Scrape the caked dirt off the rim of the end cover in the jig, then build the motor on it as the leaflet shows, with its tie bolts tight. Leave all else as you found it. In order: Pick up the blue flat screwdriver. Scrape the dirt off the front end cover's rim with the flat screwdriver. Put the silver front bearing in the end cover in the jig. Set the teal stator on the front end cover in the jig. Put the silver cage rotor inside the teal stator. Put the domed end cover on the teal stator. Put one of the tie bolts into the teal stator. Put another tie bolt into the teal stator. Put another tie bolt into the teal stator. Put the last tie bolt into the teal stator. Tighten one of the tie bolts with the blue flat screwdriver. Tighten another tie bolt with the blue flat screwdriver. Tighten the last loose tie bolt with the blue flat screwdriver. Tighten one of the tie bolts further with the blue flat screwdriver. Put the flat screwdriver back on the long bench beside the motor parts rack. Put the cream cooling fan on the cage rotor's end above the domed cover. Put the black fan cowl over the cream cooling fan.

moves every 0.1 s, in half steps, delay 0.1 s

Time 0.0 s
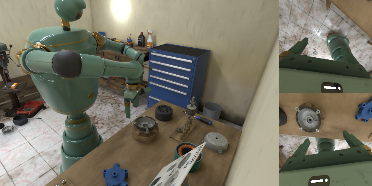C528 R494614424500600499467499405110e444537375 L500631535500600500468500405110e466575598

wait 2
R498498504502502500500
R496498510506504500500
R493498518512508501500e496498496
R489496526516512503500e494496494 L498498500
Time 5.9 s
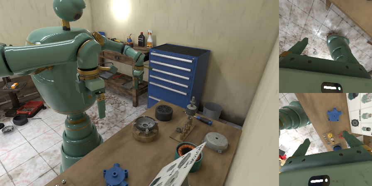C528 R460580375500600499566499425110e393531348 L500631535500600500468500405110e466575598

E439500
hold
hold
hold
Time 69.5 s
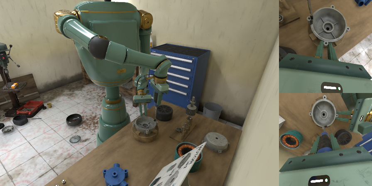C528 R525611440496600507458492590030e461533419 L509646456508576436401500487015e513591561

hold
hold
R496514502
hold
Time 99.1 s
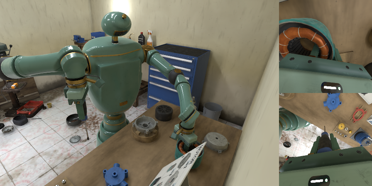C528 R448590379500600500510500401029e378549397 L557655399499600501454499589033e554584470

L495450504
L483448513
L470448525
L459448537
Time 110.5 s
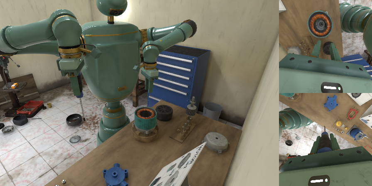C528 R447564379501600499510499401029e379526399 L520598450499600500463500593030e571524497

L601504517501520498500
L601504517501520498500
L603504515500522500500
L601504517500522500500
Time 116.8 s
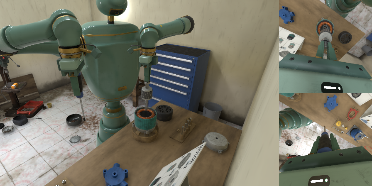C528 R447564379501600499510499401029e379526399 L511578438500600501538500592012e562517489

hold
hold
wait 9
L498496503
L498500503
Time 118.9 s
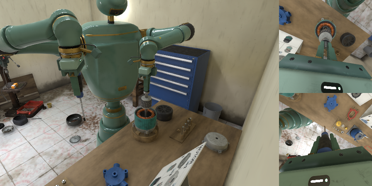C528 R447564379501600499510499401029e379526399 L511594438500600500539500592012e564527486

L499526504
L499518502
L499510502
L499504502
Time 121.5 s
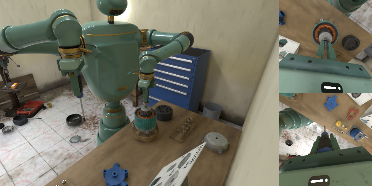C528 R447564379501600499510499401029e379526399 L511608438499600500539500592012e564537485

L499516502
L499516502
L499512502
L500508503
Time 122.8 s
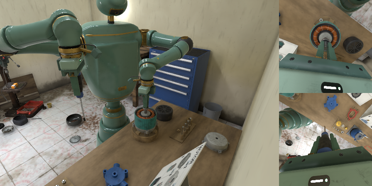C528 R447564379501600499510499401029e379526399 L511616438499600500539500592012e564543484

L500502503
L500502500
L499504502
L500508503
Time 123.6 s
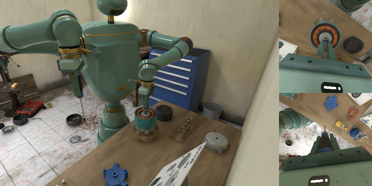C528 R447564379501600499510499401029e379526399 L511617438499600501539500592012e564544484

hold
hold
L499496502
L499504502500500500519
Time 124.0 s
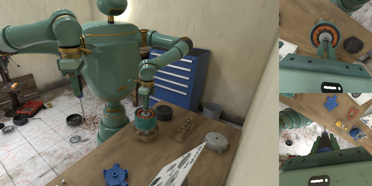C528 R447564379501600499510499401029e379526399 L511617438499600501539500592012e564544484

L500506503
L500504503
hold
L499494502
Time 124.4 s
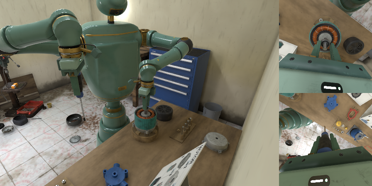C528 R447564379501600499510499401029e379526399 L511618438499600500539500592031e564544484

L499472502
L507452500500500500540
L542466496498500499540
L580496491500502497540
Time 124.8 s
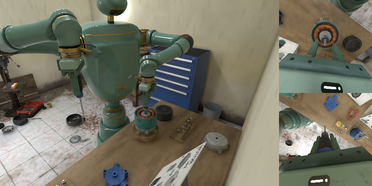C528 R447564379501600499510499401029e379526399 L515611438500600500539500592071e566540486

L603518488496510492539
L607530486489520487500
L604536486489522485500
L600538488491518486500
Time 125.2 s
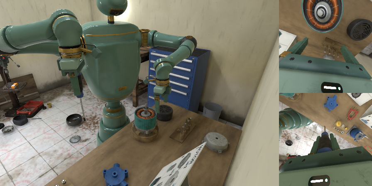C528 R447564379501600499510499401029e379526399 L537617434507600494550502587110e574545496

L598540487491516489500
L598542487491516489500
L597542489491514489500
L595540488491514489500
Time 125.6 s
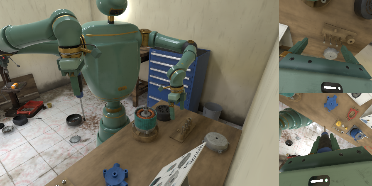C528 R447564379501600499510499401029e379526399 L559626431514598487560502580110e578553504

L598542487491514489500
L598544487493514490500
L598542487491514489500
L597540486491514489500
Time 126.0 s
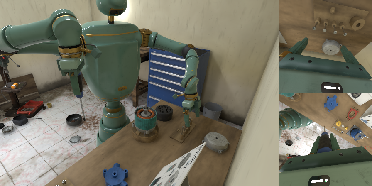C528 R447564379501600499510499401029e379526399 L581636428519596480568501573110e578560508

L592540485493514490500
L587536486493514490500
L566528491491510491500
L542518493494506495500
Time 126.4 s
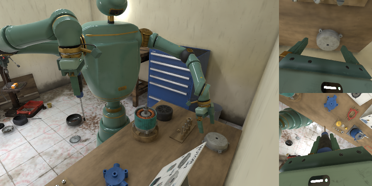C528 R447564379501600499510499401029e379526399 L599644426523594474575500566110e576565508

L518508496
hold
L498498499500500497500
hold
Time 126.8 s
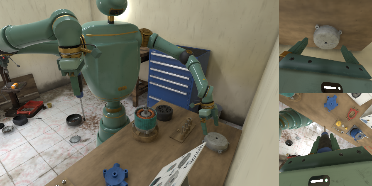C528 R447564379501600499510499401029e379526399 L601645425524593472576500565110e576566507

hold
hold
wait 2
L498500499
hold
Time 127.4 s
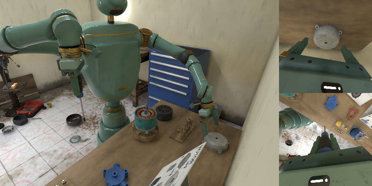C528 R447564379501600499510499401029e379526399 L601645425524593472576500565110e576566507

hold
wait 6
L507524500
L513548499
L512552501
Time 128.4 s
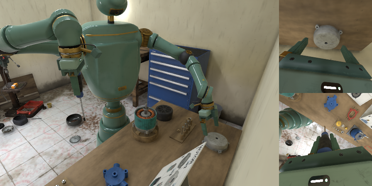C528 R447564379501600499510499401029e379526399 L602649425524593472576499565110e573570505

L507540500
L503522500
hold
hold
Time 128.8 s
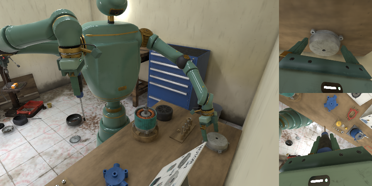C528 R447564379501600499510499401029e379526399 L604656425524593472576500565110e571573503

L500500500
L500504500
L500508500
L500510500
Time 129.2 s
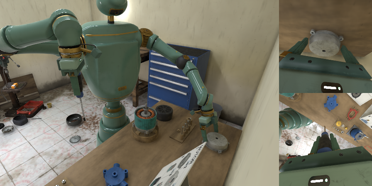C528 R447564379501600499510499401029e379526399 L604657424524593472576500565110e570574502

L499510502
L499510502
L499510502
L500512500499500502500
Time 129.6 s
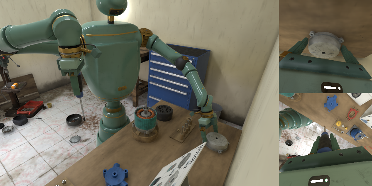C528 R447564379501600499510499401029e379526399 L604659425525593472576499565110e569575501

L500508500
L499506502
L500506500
L500506500
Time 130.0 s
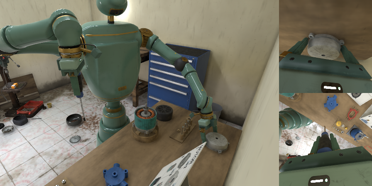C528 R447564379501600499510499401029e379526399 L604661424524593472576500565110e567576500

L499506502
hold
L500498500
hold
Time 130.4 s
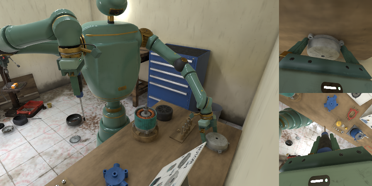C528 R447564379501600499510499401029e379526399 L604661425524593472576500565110e567576500

hold
hold
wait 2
L499500502500500500475
hold
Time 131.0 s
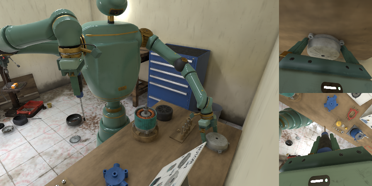C528 R447564379501600499510499401029e379526399 L604661424524593472576500565110e567576500

hold
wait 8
L500500500
L500498500
L500494500
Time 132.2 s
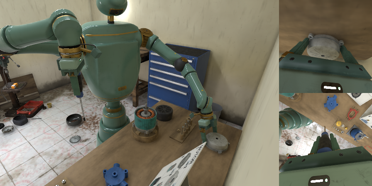C528 R447564379501600499510499401029e379526399 L604661424524593472576500565105e568576501

L500490500
L500484500
L499480502
L500480503
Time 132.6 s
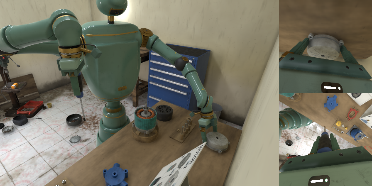C528 R447564379501600499510499401029e379526399 L604659425524593472576500565105e569575502

L500480500
L500484500
L500488500
hold
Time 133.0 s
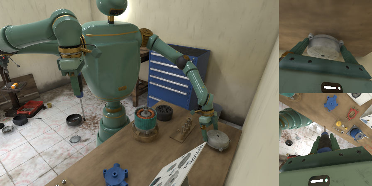C528 R447564379501600499510499401029e379526399 L604656425524593472576500565105e571573503

hold
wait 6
L497462500
L494426501
L492408504
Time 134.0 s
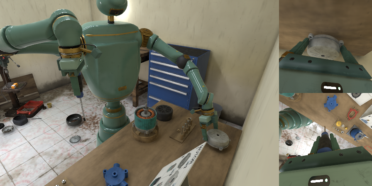C528 R447564379501600499510499401029e379526399 L604650424524593472576500565105e574569506

L486404505
L479402505
L472402504e522446521
L461408506e519446518
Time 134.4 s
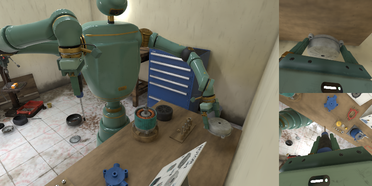C528 R447564379501600499510499401029e379526399 L601632425524593472576500565105e579561511

L449412510
L436422513500498500500
L431432514500496500500
L421444517500494500500
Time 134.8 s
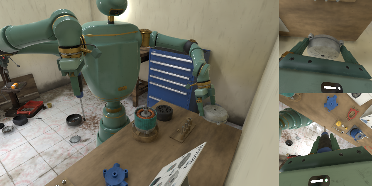C528 R447564379501600499510499401029e379526399 L588612427525593472575500566105e583549515

L414452517500492500500
L409464516502492501500
L404474517502492501500
L403484518500494500500
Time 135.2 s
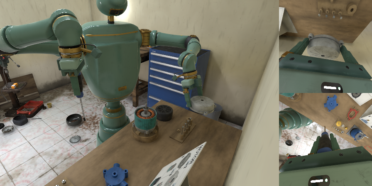C528 R447564379501600499510499401029e379526399 L569603431526593473571500570105e582543512

L401490517500494500500
L403496518500494500500
L403498518500494500500
L404498517500494500500
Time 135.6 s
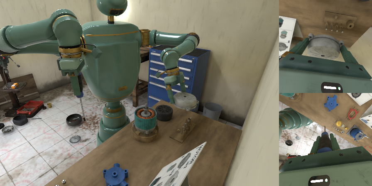C528 R447564379501600499510499401029e379526399 L548602435528593474567500574105e578539503

L403500518502492501500
L405500518500490500500
L403500518500492500500
L401502517500494500500
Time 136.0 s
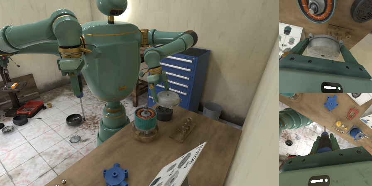C528 R447564379501600499510499401029e379526399 L527602439529593476562500578105e568534489

L404506517
L417512516
L436514513
L464508509
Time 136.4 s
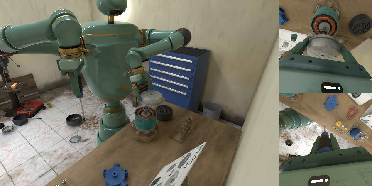C528 R447564379501600499510499401029e379526399 L507604442530593477561500580105e555532477

L488502503
L499498502
hold
hold
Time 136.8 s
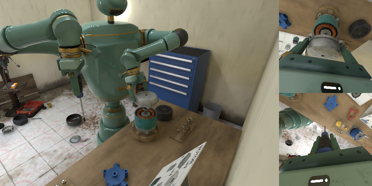C528 R447564379501600499510499401029e379526399 L505605443529593477561500579105e554532476

hold
hold
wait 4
L500518500
L500540500
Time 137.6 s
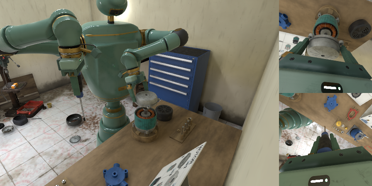C528 R447564379501600499510499401029e379526399 L505607442530593477561500579105e554533476

L500546500
L500540500
L499522502
hold
